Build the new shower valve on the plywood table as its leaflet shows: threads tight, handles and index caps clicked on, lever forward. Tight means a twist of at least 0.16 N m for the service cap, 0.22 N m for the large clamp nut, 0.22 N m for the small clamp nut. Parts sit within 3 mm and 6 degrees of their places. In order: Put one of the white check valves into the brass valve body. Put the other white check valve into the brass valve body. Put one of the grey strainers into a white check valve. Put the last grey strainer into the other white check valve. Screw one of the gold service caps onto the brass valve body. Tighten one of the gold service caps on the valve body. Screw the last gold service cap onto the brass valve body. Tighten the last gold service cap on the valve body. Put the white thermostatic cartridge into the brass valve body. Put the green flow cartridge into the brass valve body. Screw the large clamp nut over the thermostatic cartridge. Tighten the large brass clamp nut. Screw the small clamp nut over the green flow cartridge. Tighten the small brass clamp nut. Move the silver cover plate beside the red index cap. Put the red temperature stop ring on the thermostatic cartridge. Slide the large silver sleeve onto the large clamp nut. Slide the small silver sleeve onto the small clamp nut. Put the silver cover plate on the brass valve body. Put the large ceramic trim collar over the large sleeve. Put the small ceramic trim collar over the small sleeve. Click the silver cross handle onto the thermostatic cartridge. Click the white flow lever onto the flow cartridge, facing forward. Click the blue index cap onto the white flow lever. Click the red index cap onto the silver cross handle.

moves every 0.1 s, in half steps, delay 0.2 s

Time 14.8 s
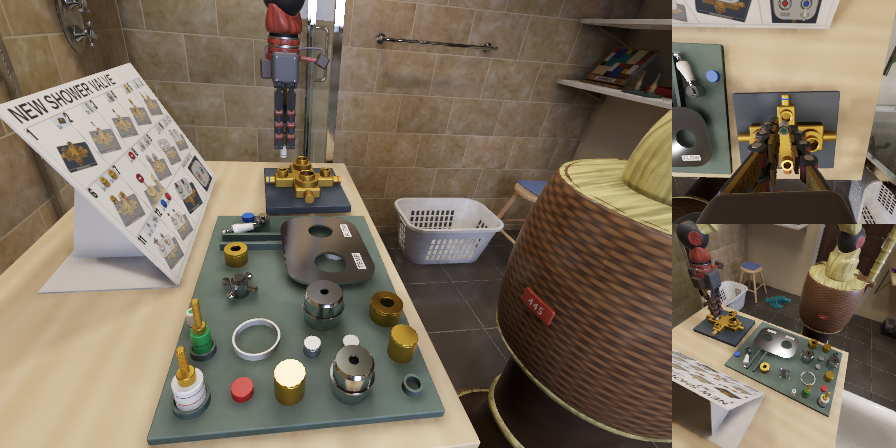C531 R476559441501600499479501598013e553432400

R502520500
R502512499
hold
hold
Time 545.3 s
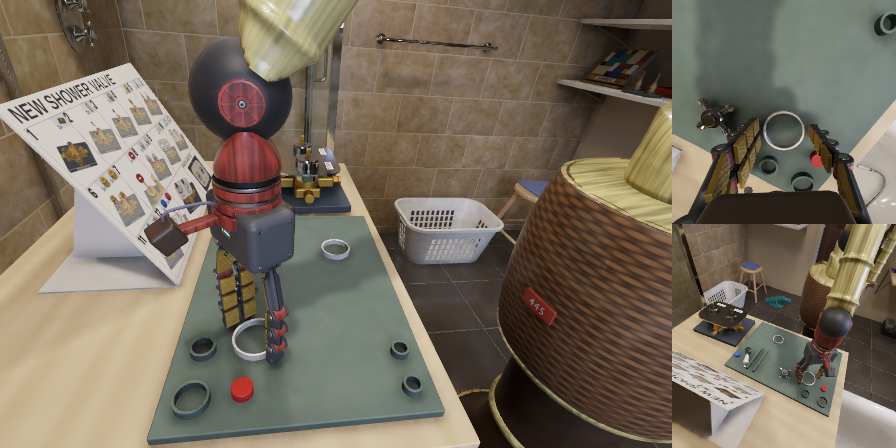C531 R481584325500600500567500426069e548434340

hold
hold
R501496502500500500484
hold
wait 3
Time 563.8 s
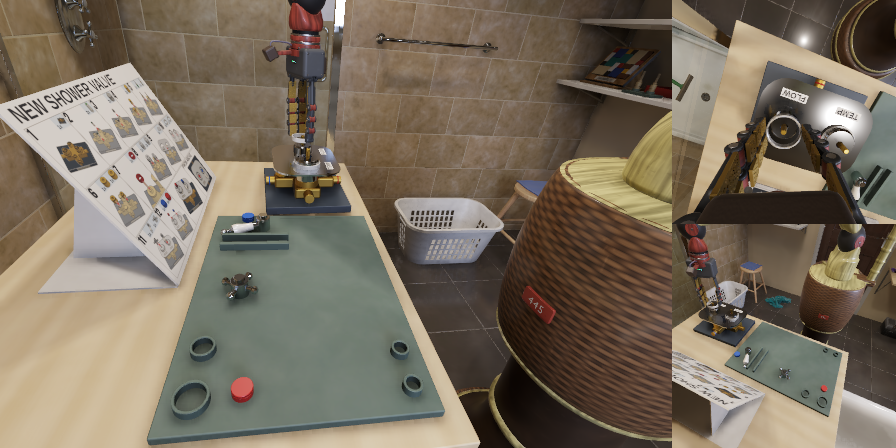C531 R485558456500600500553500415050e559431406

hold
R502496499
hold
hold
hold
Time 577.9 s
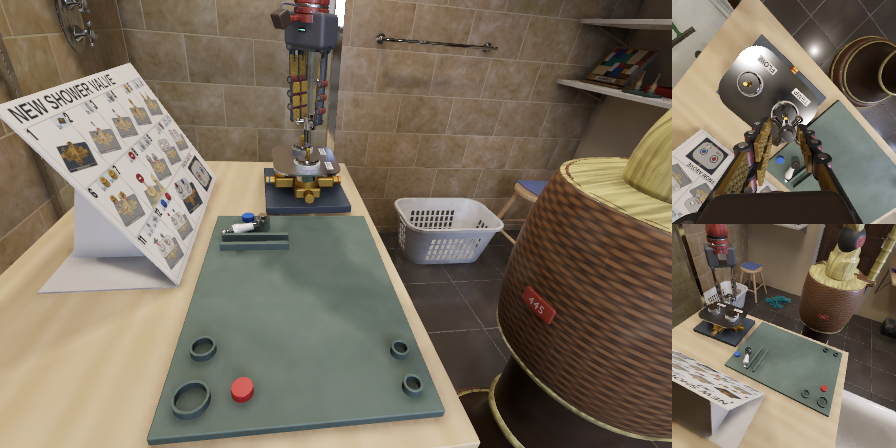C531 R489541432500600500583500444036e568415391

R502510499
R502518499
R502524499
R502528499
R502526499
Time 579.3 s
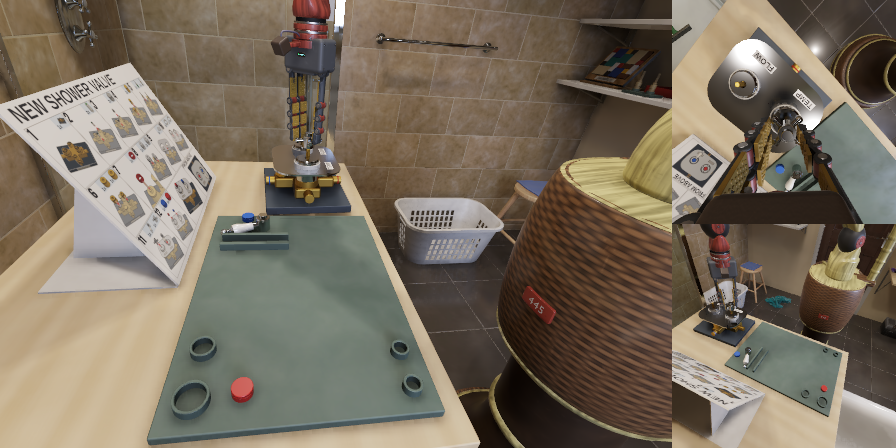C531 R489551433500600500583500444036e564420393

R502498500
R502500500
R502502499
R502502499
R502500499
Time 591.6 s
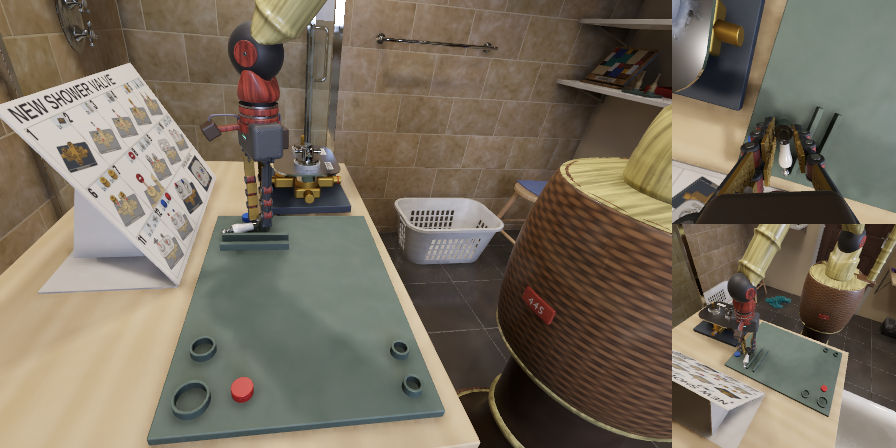C531 R471581393500600500550500413024e544437377

hold
R502478499
R502456499
R502438499
R504434501500496500500
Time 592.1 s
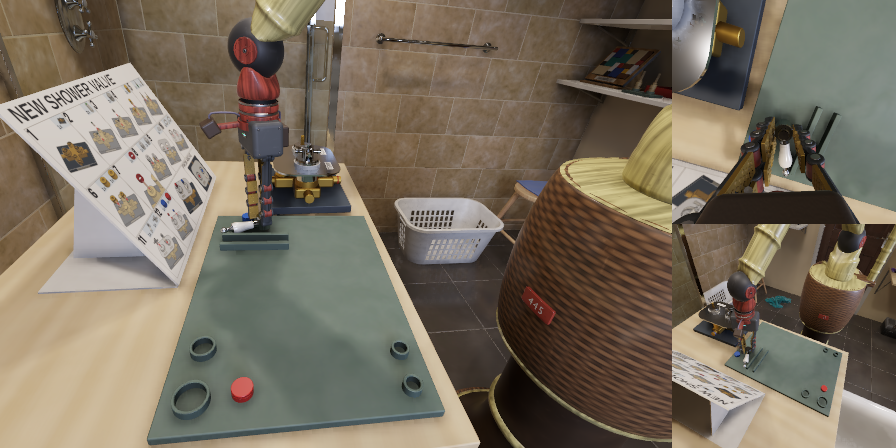C531 R471577393500600500550500413024e546435377

R502434507500482500500
R505442512500470500500
R507450514500464498500
R506452516500464498500
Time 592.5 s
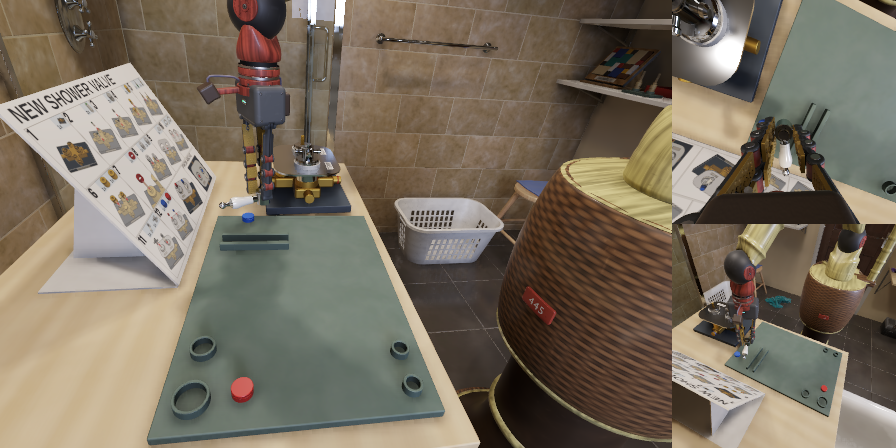C531 R471565394499600500557501418024e550429376

R506454516500464500500
R506458516500464500500
R509460514500464500500
R506458516500464500500
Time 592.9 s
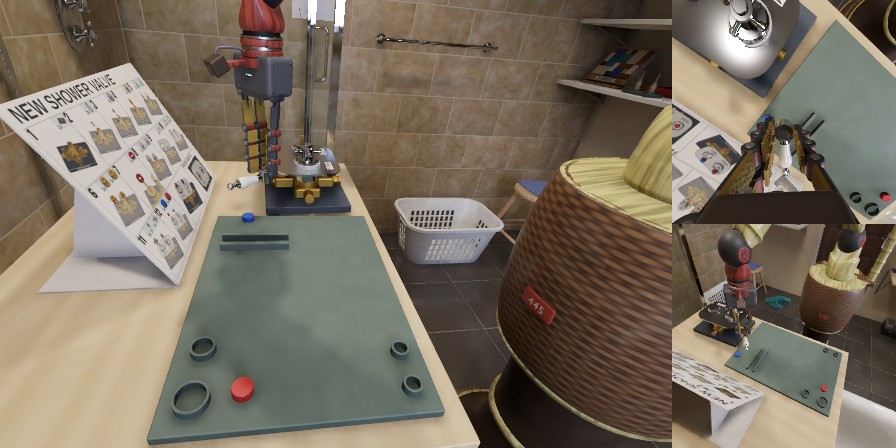C531 R473556398500600500577501436024e554424377

R506462516500464500500
R506464518500464500500
R507470520500464500500
R507474522500464500500
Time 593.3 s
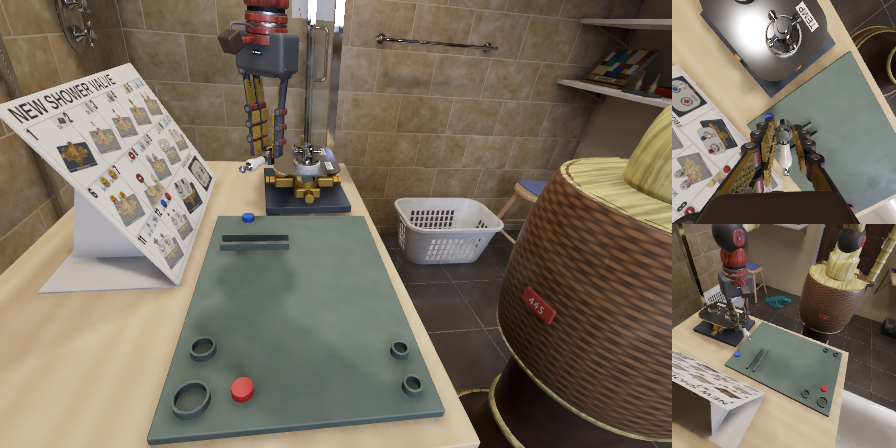C531 R474549402500600500591500460024e558420378

R508478527500464498500
R507480529500464498500
R509484531500464500500
R508486533502464500500
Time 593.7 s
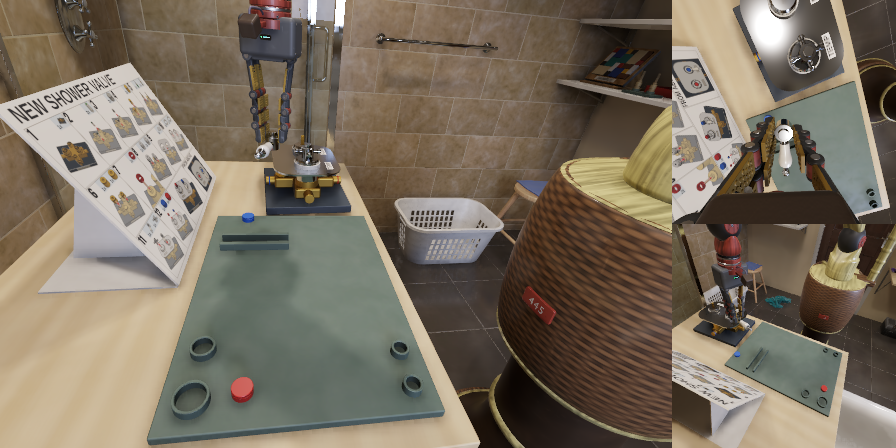C531 R475544407500600500599500486024e560418380

R508488533502464500500
R510490533500464500500
R510490533500464500500
R508488535500464500500
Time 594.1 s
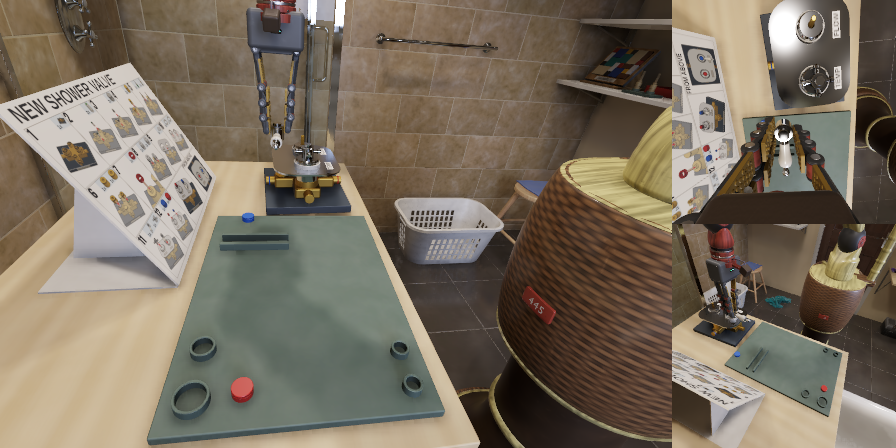C531 R476542416500600500599500517024e561418384

R508488535502464500500
R508490533502464500500
R509490531500464500500
R509490531500464500500
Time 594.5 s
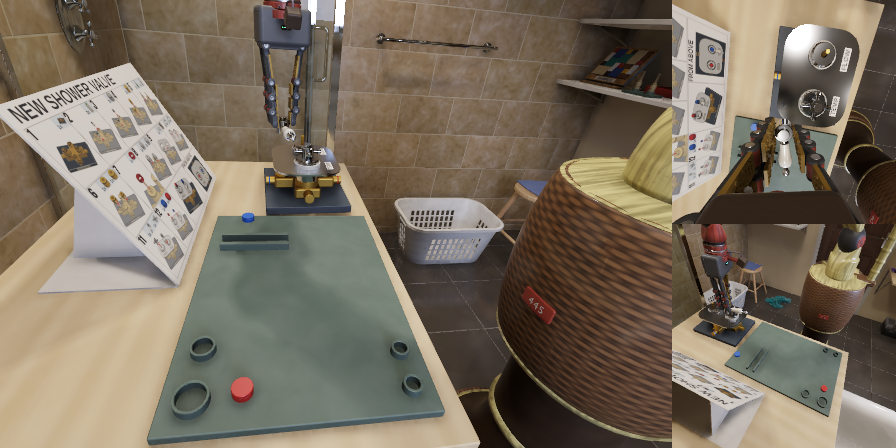C531 R477540423500600501590500543024e562418387

R509492531500464500500
R509492531500464500500
R509492531502464500500
R509494531502464500500
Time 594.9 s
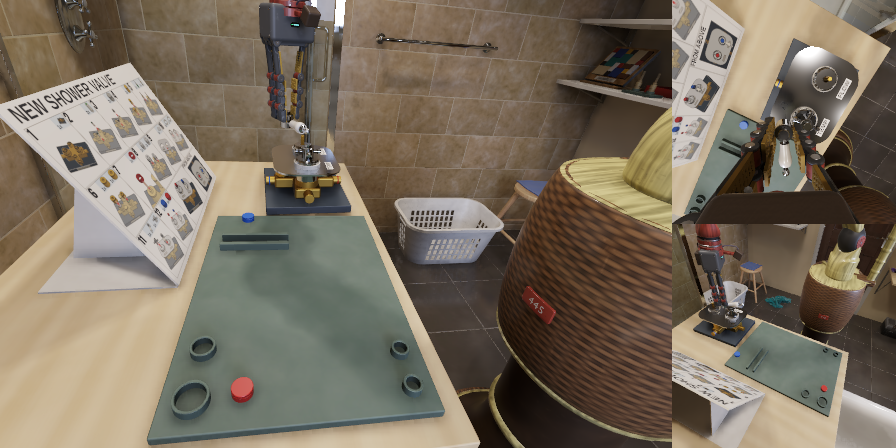C531 R479539430500600500578500563024e562418390

R509494531500464500500
R511494531500464500500
R511494531500464500500
R511494530502464500500
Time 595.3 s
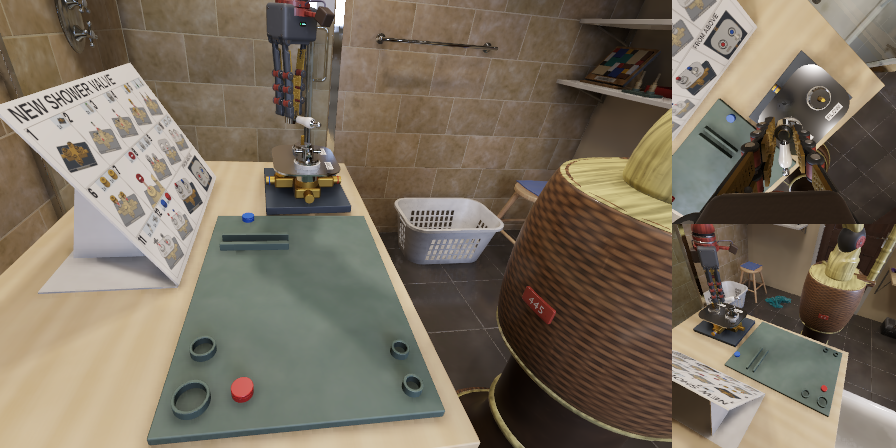C531 R480539438500600500555500584024e563420394

R512496528502464500500
R510496527500464500500
R510496527500464498500
R512498528500464498500
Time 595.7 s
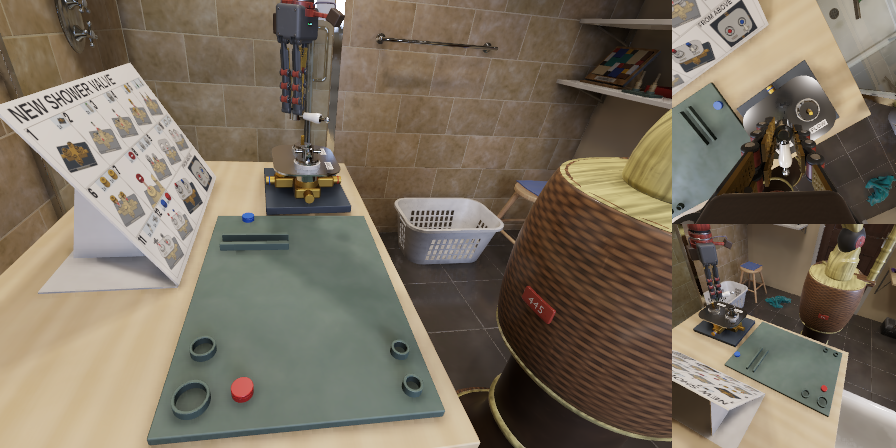C531 R482539444500600500530500595024e563420397

R512498528502464500500
R512496528501464502500
R512496528500464500500
R510498527500466500500
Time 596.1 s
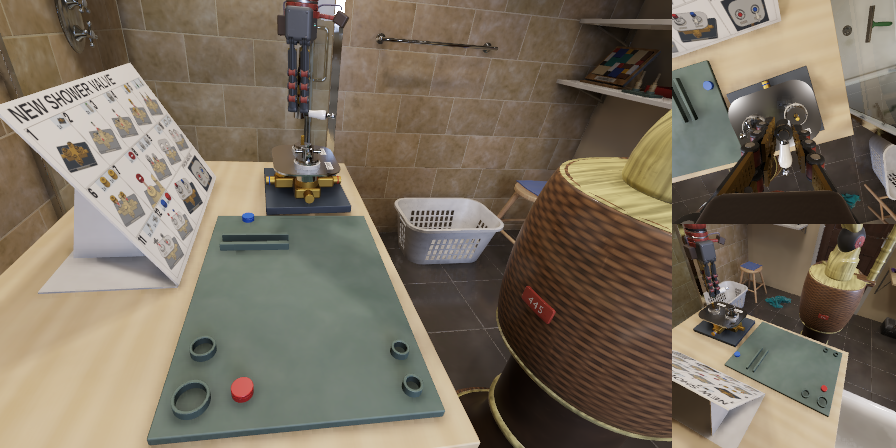C531 R484539450500600500506500600024e563421399

R507502520500474500500
R507504512502482500500
hold
R504496499500498500500
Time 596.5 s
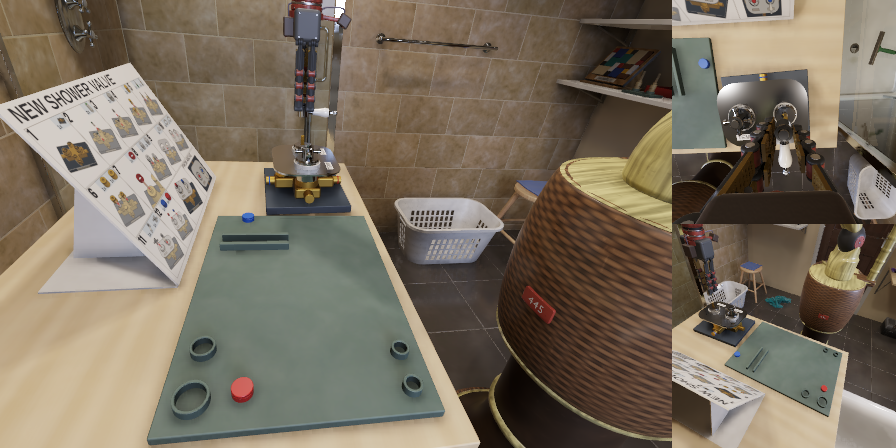C531 R485540456500600500482500598024e564423403

hold
hold
hold
hold
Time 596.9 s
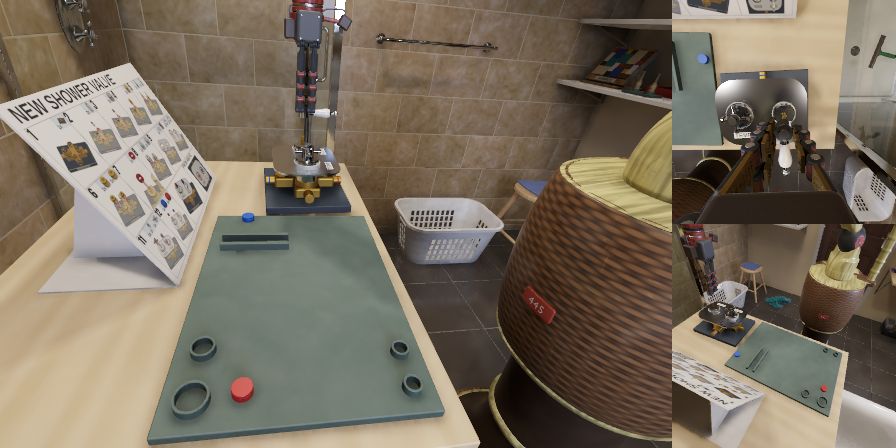C531 R486540456500600500481500598024e564423403

R502502499
R500508498
R500518500
R500522500500498500500
R502528499
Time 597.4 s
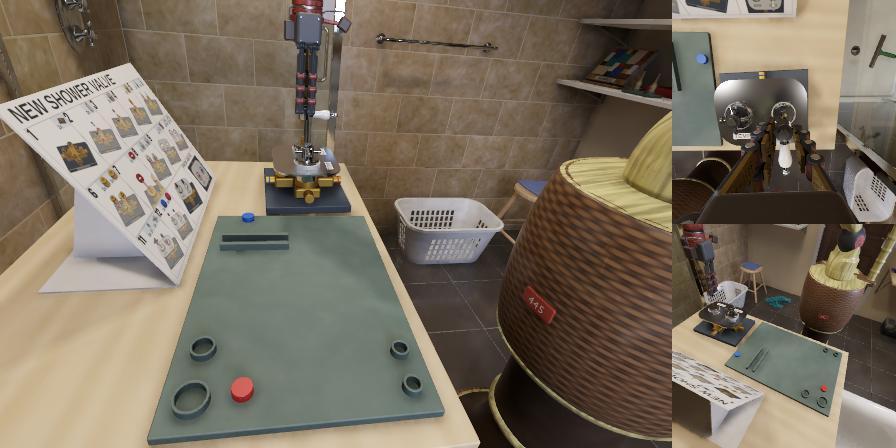C531 R485542456500600500482500598024e563424404

R502526499
R502520499
R500510498
R502502499
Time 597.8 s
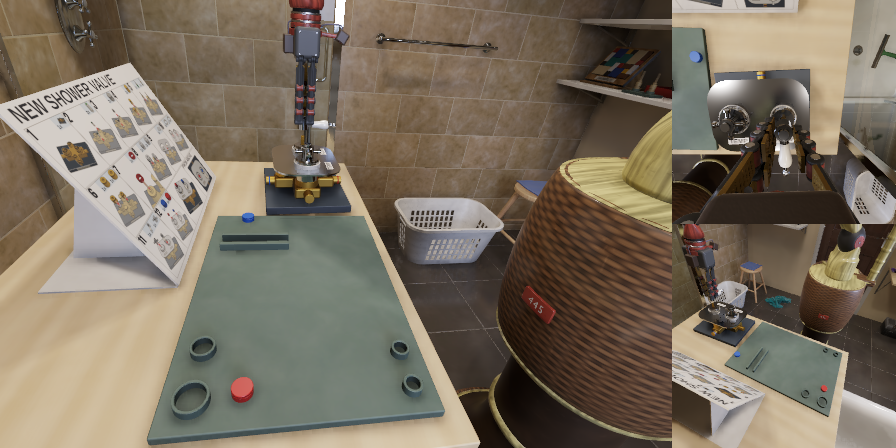C531 R485549456500600500481500598024e561427405

R502498499
hold
hold
hold
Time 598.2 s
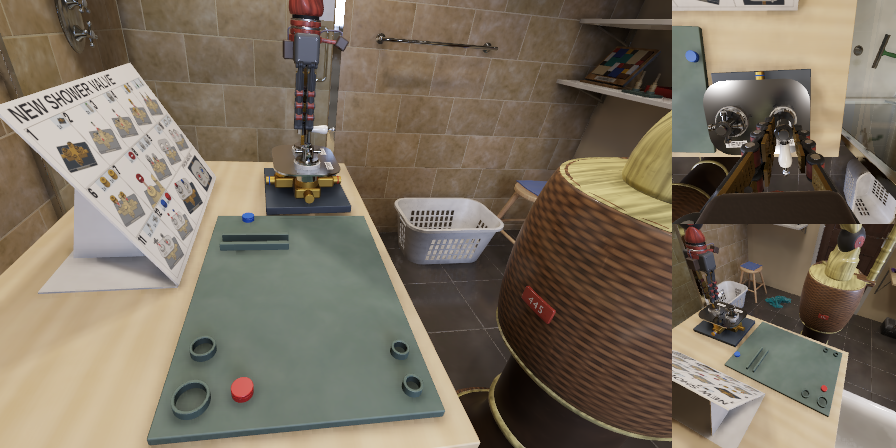C531 R485550456500600500481500598024e561428405

hold
R505496497
R505498497
R504500499
R502500499
R502502499
R502502499
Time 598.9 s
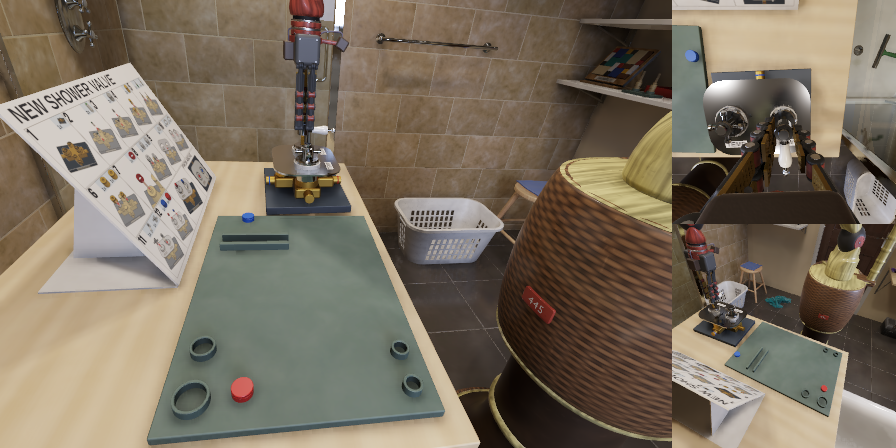C531 R485551456500600500481500598024e561428405

R502502499
R502500499
R502500499
R502500499
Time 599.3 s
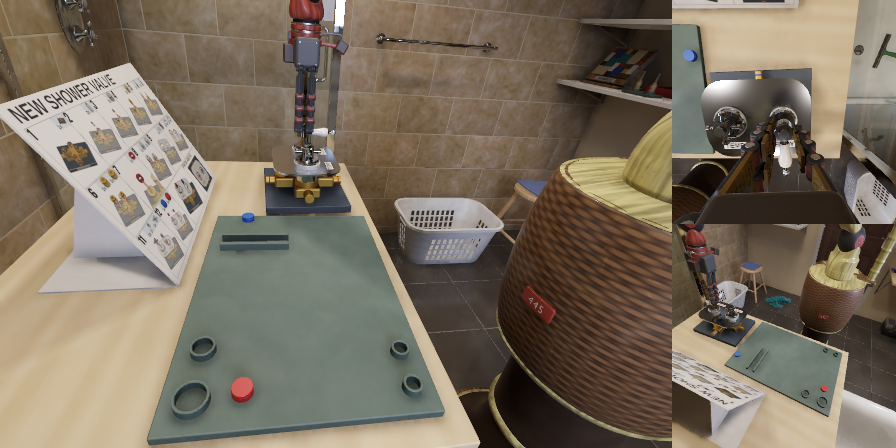C531 R485552456500600500481500598024e560429405

R502502499
R502502499
R502502499
R502500499
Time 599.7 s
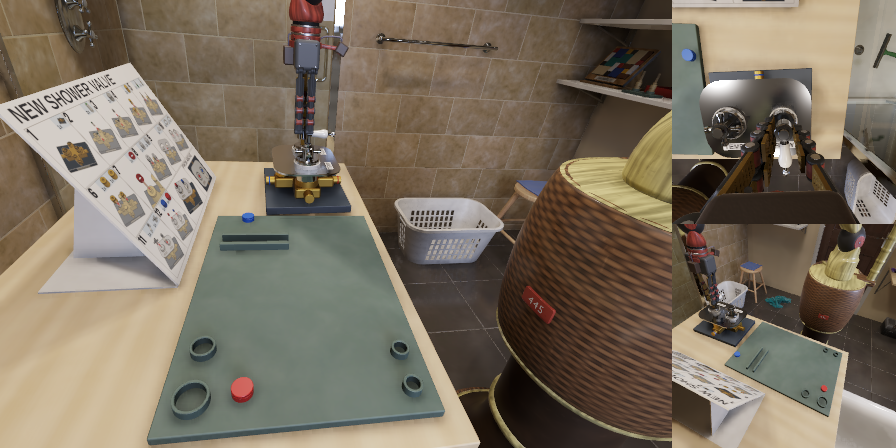C531 R485553456500600500481500598024e560429406

R502500499
R502500499
R502502499
R502502499
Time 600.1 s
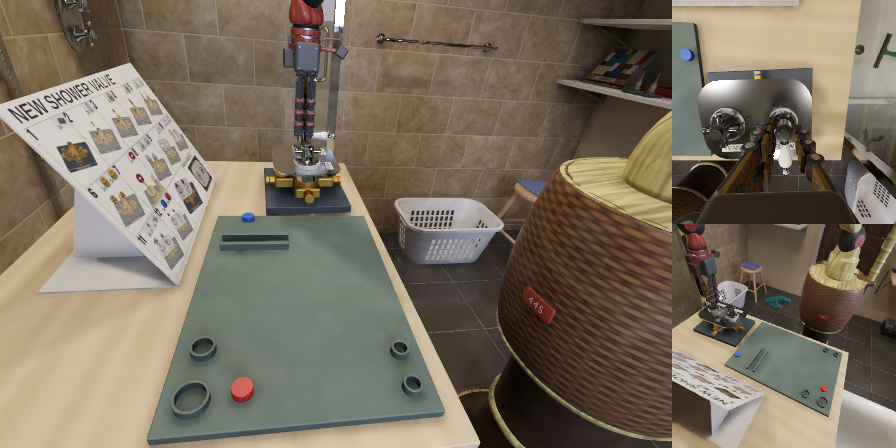C531 R485555456500600500481500598024e560430406

R502502499
R502500499
R504500499
R504502499
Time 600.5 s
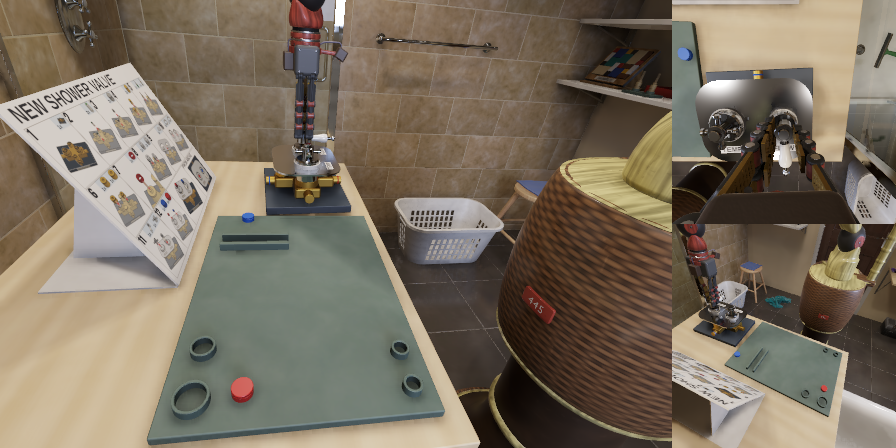C531 R485556456500600500481500598024e559430406

R502502499
R502502499
hold
hold
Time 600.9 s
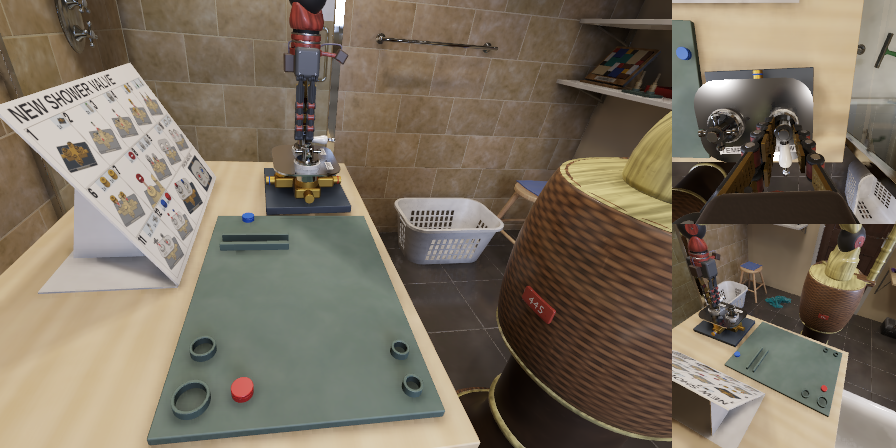C531 R485557456500600500481500598024e559431406

hold
hold
R502502500
R502504500
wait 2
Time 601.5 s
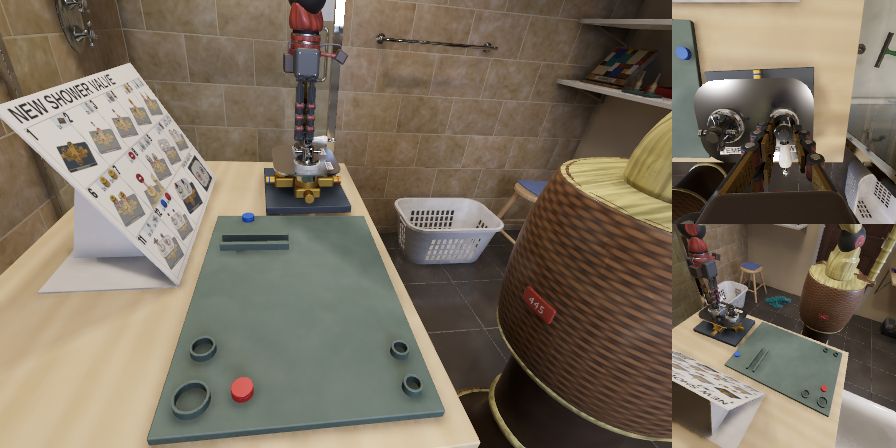C531 R485557456500600500481500598024e559431406

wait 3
R502502500
hold
R502500499
R502498499
R502496500
hold
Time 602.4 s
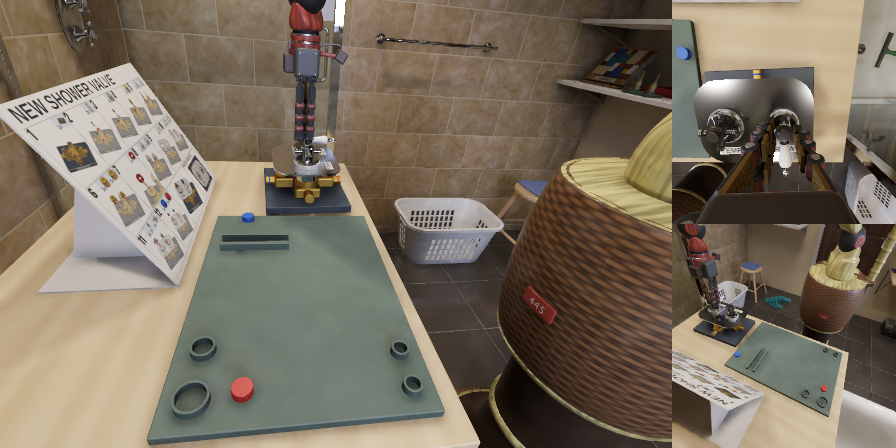C531 R485557456500600500481500598024e559431406

R502494500
hold
R502492500
hold
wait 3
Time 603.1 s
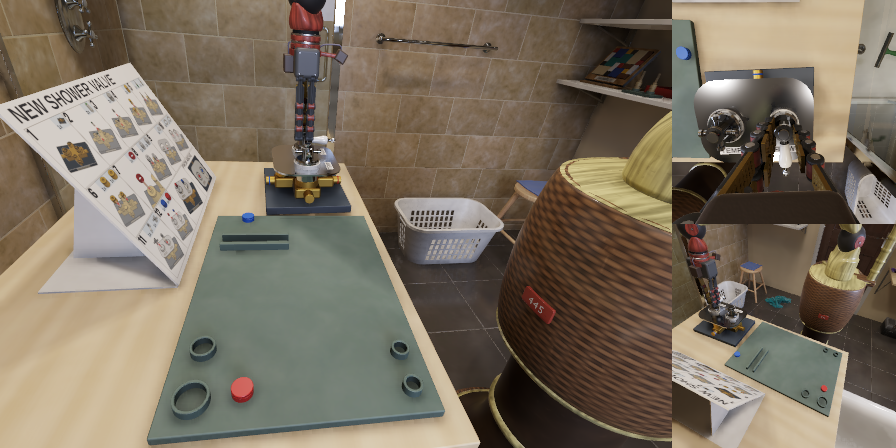C531 R485557456500600500481500598024e559431406

hold
hold
R502492499
hold
hold
R502490499
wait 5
R502492499
R502494499500500500514
R502496499500500500511
hold
hold
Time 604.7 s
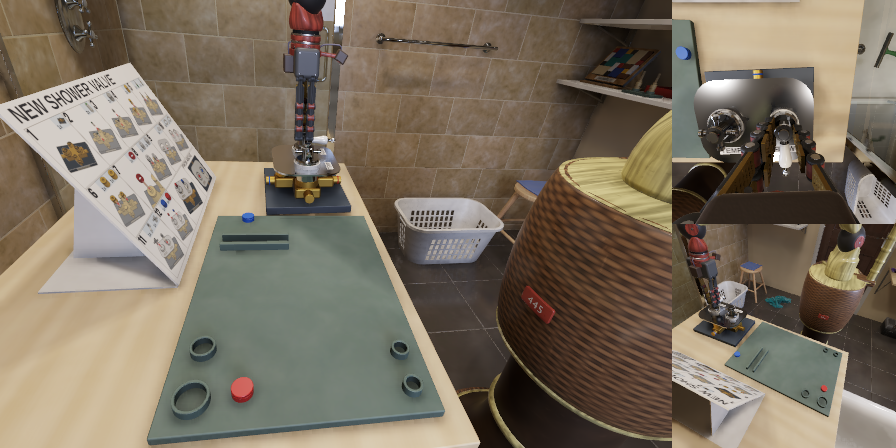C531 R485557456500600500481500598024e559431406

hold
hold
hold
hold
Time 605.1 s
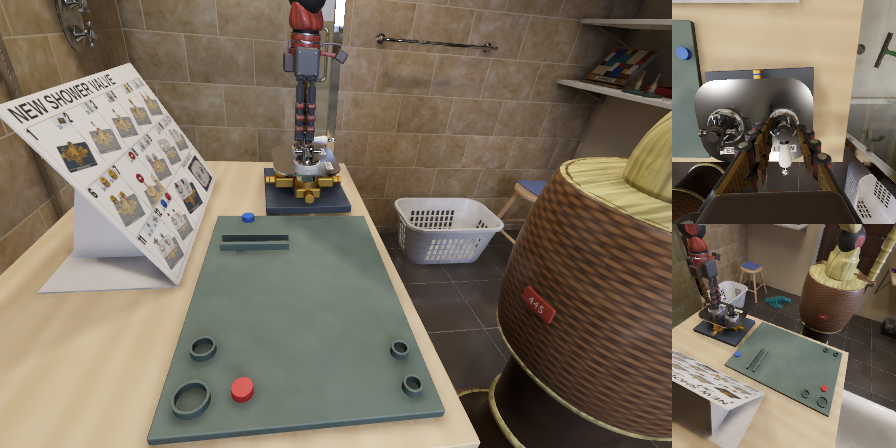C531 R485557456500600500481500598035e559431406

R503476497
R503456497
R498440489
R495442476
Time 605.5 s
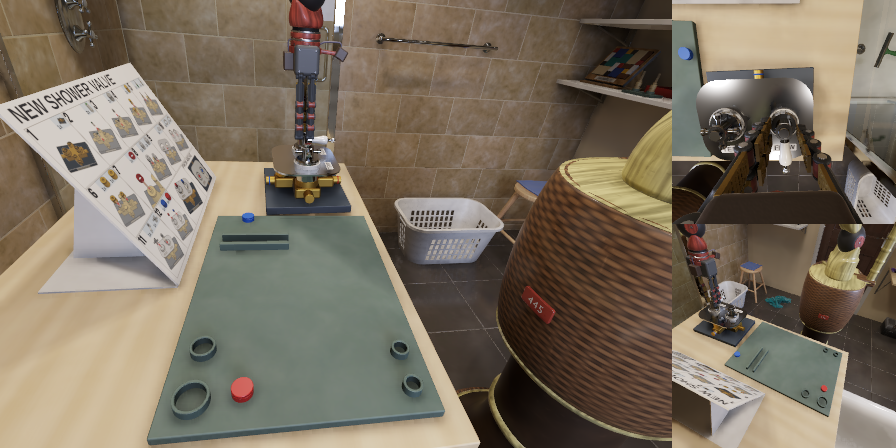C531 R485554456500600500481500598035e559430406

R483460453
R473484432
R468500420500500500500
R466502420
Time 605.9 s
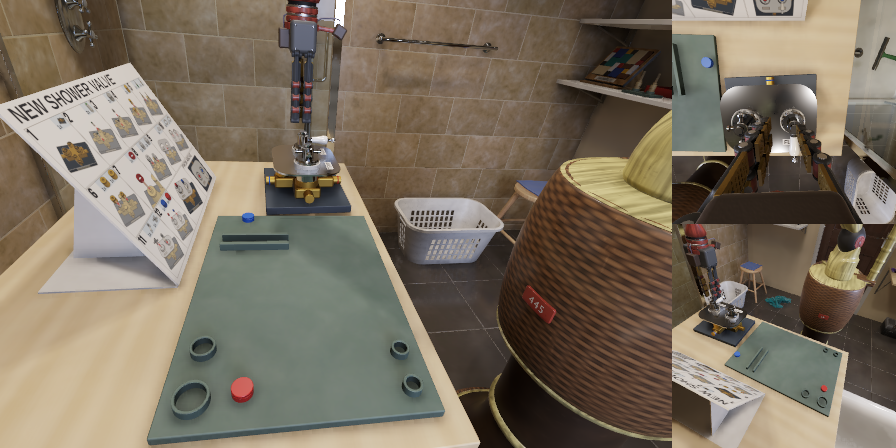C531 R482545449500600500481500598035e561424401

R466502418
R469500416
R469500416
R469502416
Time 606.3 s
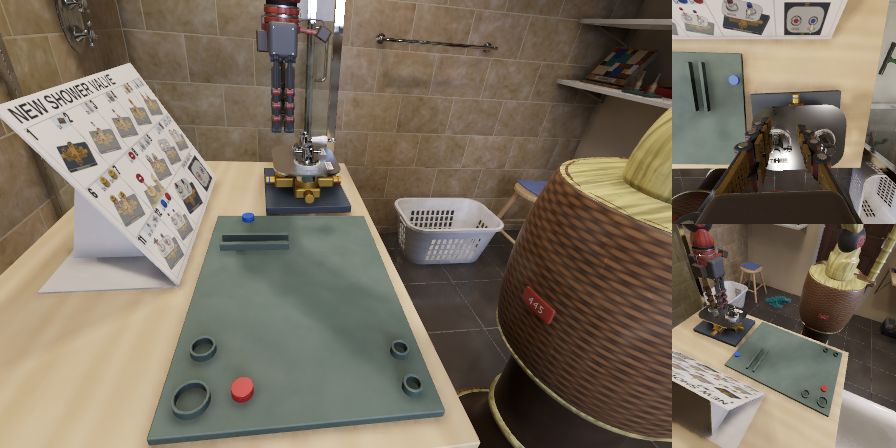C531 R474546429500600501481499598035e557424391

R470506419
R471510423
R475522434
R480538448
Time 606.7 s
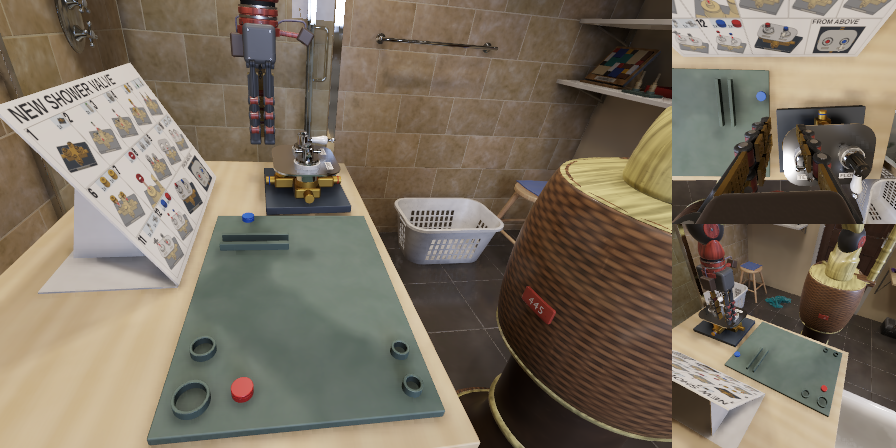C531 R467548412500600501481499598035e553425383

R488560466
R493574480
R497582487
R497580487
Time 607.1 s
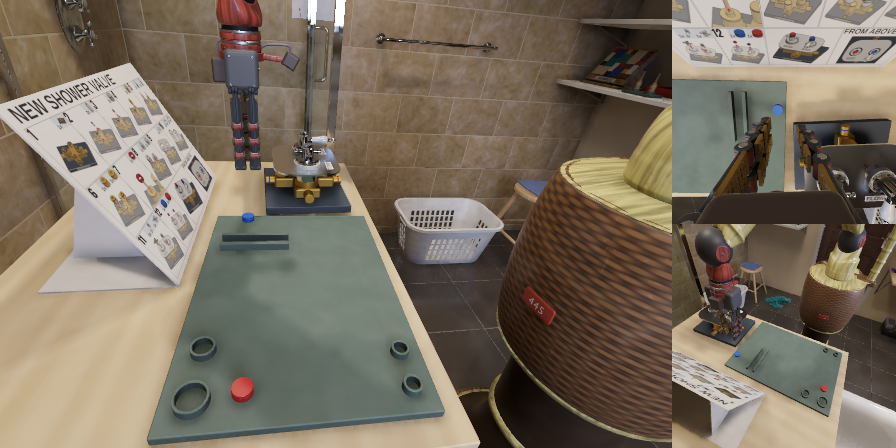C531 R463561404501600500481500598035e547432381

R499566487
R500546490
R503520495
hold
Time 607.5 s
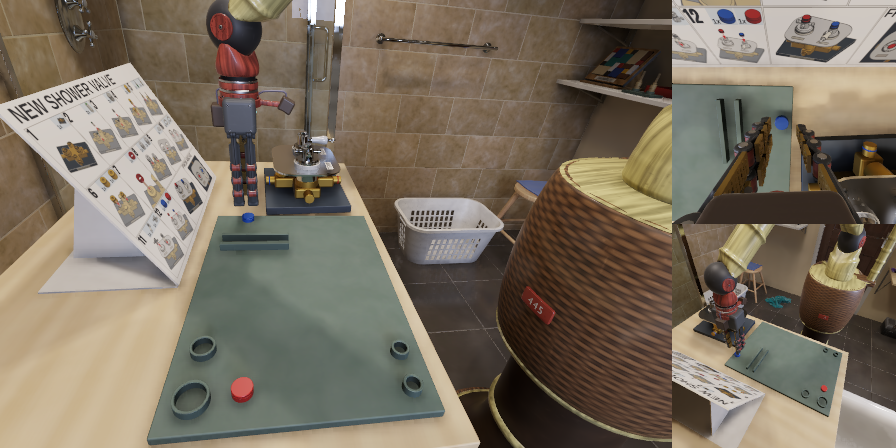C531 R462575402501600500481500598035e542439381

R502494499500500502500
hold
hold
hold
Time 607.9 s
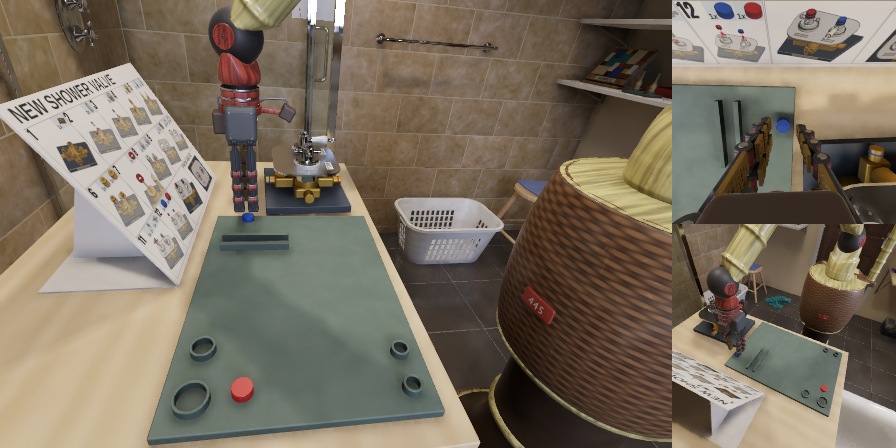C531 R462577401500600500481500598035e542441381

R502498499500500500503
R504502499
R504506499
R502508499
R502508499500500500503
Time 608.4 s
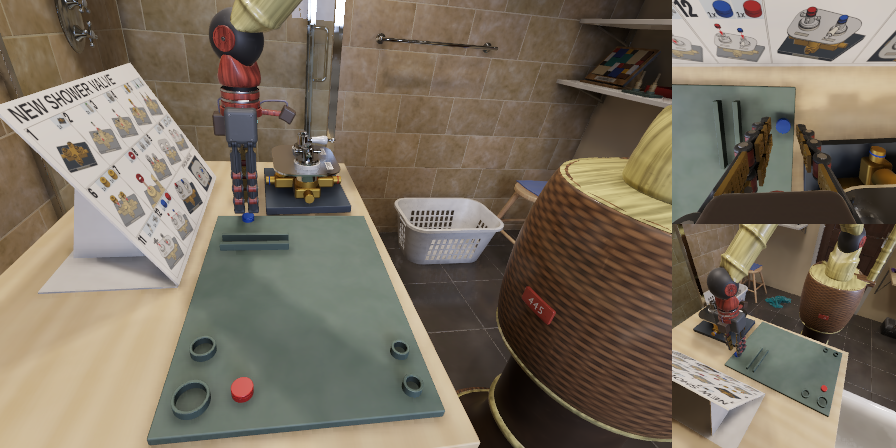C531 R462578401500600500481500598035e541441381

R503508497502500500495
R502506499
R502506499
R502508499500500502505
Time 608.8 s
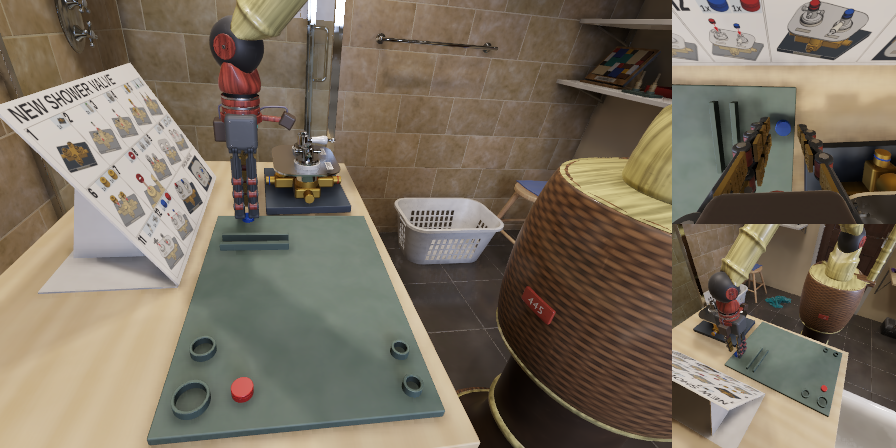C531 R462580401500600500481500598038e541442381

R504510499
R504508499500500500500
R502506499
hold
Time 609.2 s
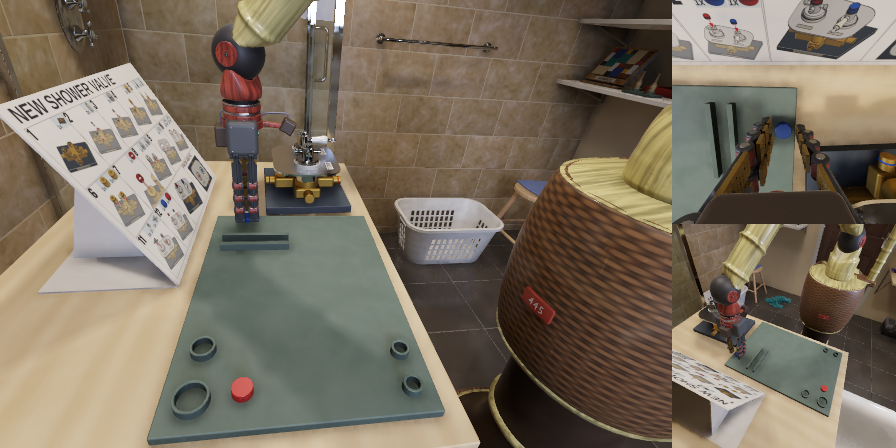C531 R462583401499600500481500598033e540444381

hold
hold
hold
R502496499500500500483
hold
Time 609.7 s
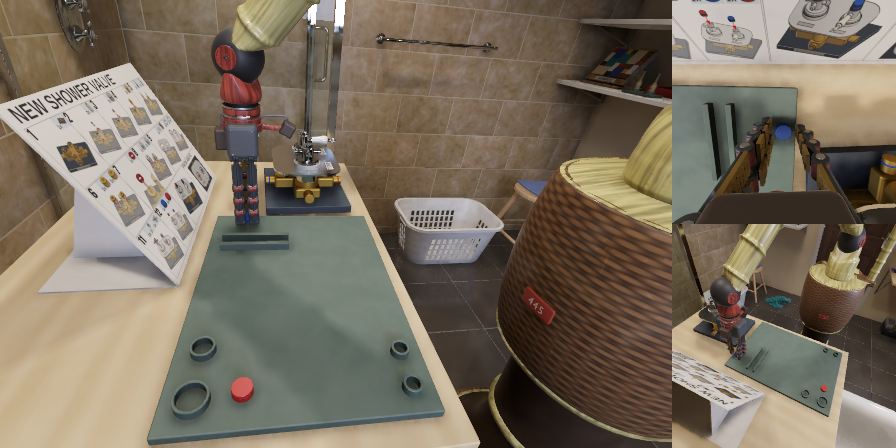C531 R462584401500600500481500598033e540445381

hold
hold
hold
hold
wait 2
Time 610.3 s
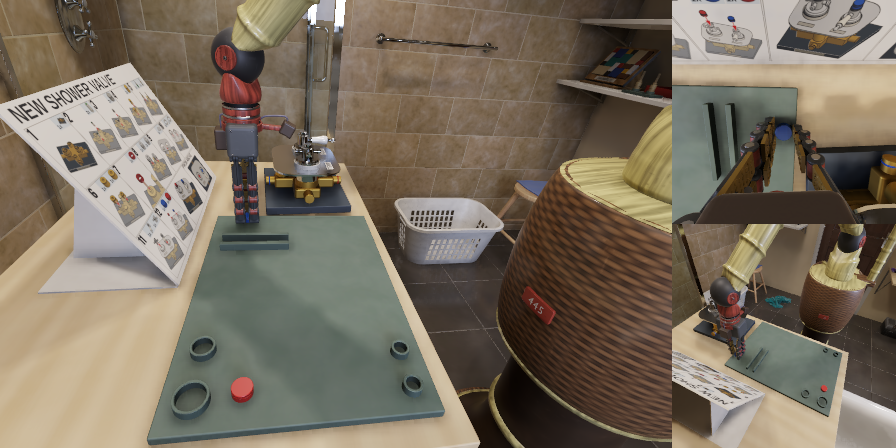C531 R462584401500600500481500598023e539445381

hold
hold
R502478499
R502458499
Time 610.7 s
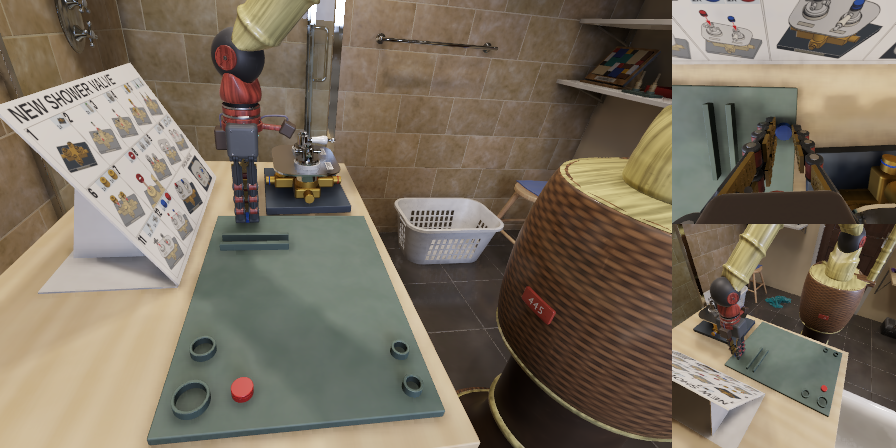C531 R462584401500600500481500598022e539445381

R502434499
R506422499
R505414505
R507418512
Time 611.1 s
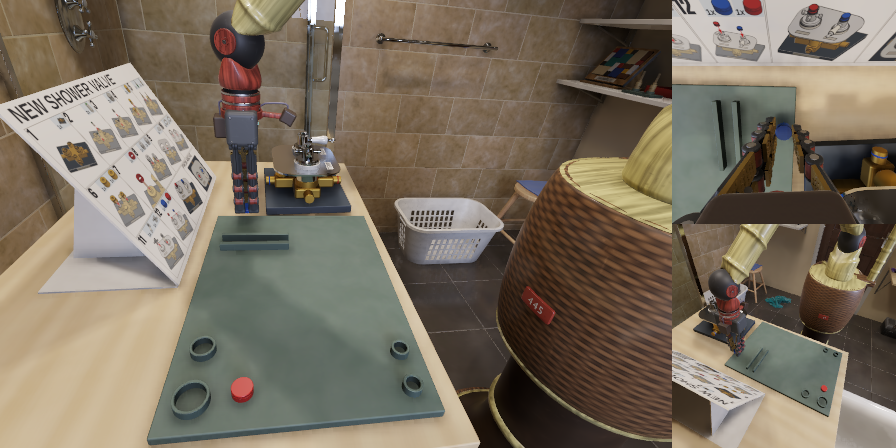C531 R462574401499600500481499598022e544437380

R512424526
R520430538
R524434547
R526436554
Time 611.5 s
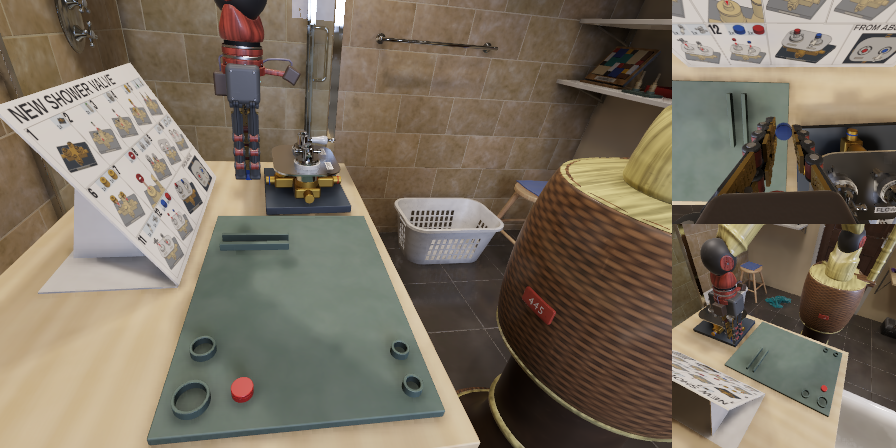C531 R464559404499600500481499598022e548430381

R526440556
R525446558
R528460564
R531472569
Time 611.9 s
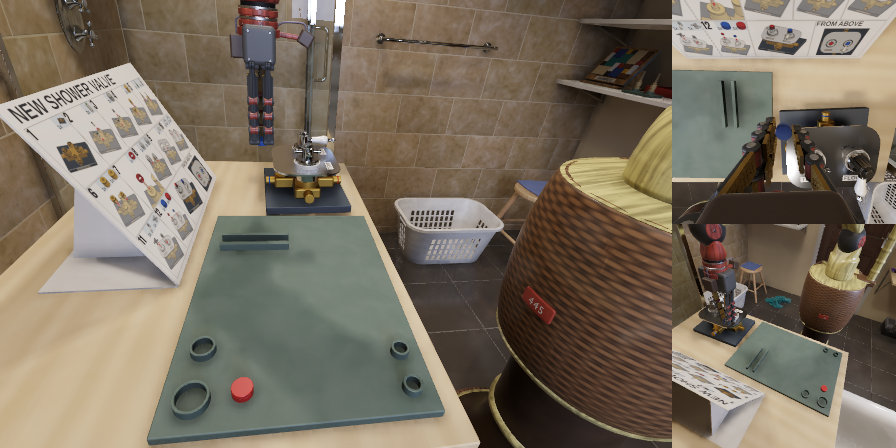C531 R469545417499600500481500598022e556422386

R534484574
R535490574
R535494574
R536494572
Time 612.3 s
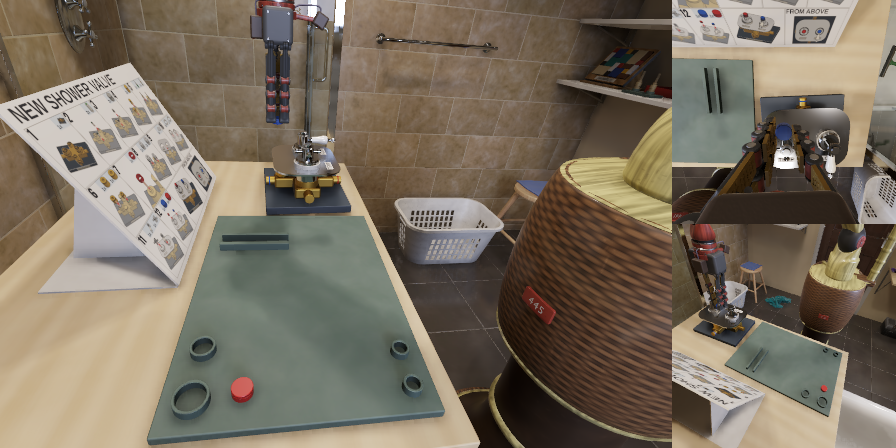C531 R475540433499600500481500598022e560421393

R536494572
R534496570
R528500556
R518504535
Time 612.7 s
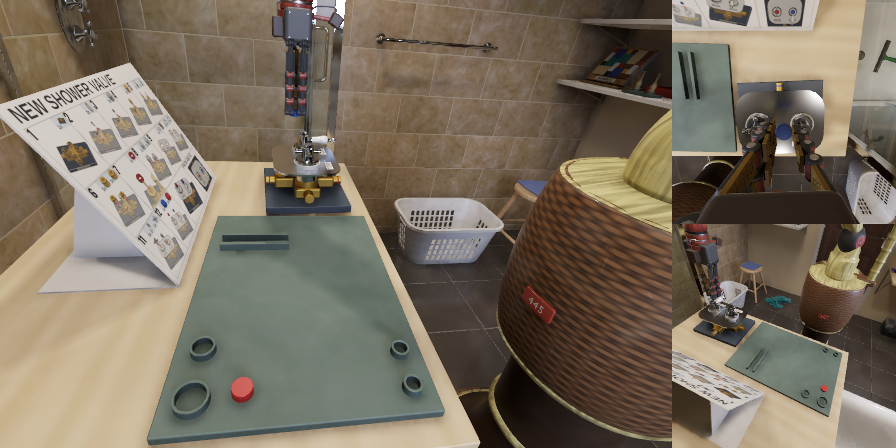C531 R483540449500600500481500598022e563422401

R511500515
R505496503
hold
hold
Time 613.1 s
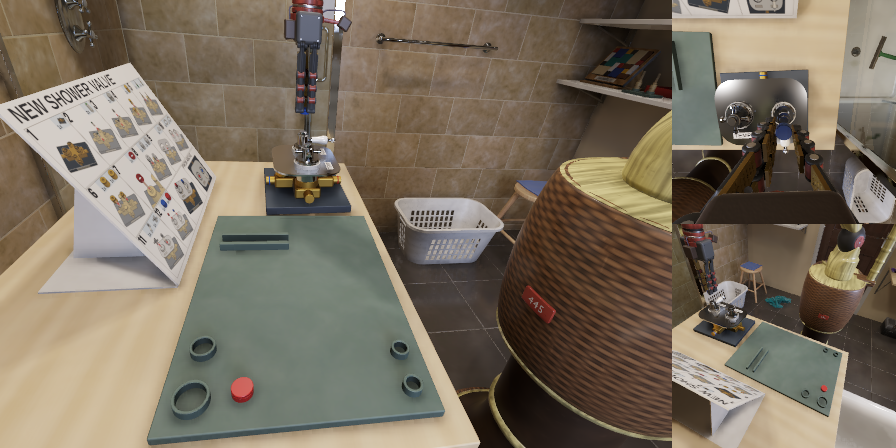C531 R486541456500600500481500598022e564423403

hold
R502504499
R502510499
R501518496498500500500
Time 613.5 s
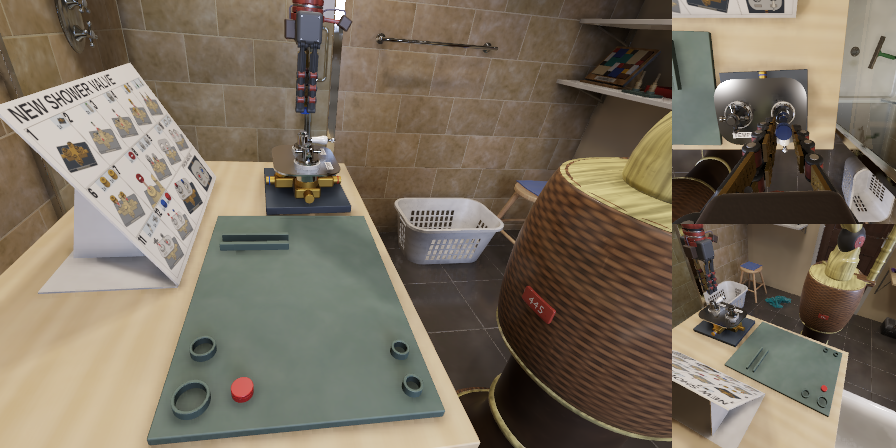C531 R486541456500600500481500598022e563423403

R501524496
R502528499
R502526499
R502518499
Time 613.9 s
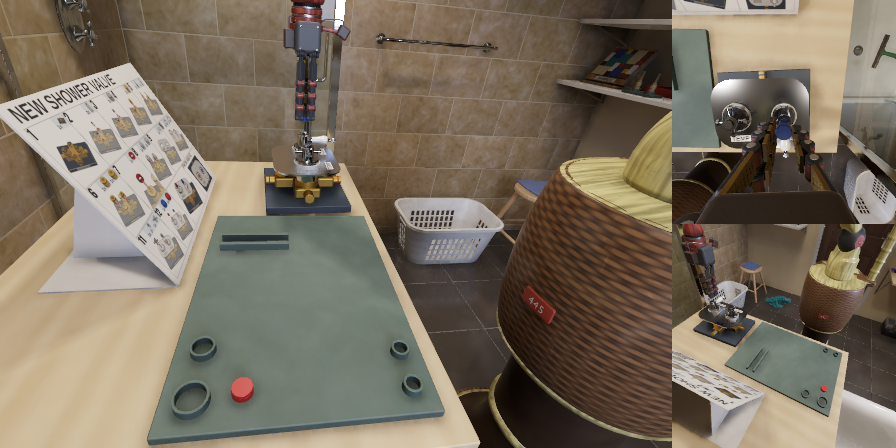C531 R485546456500600499481501598022e562425404

R502512499
hold
hold
R502496499
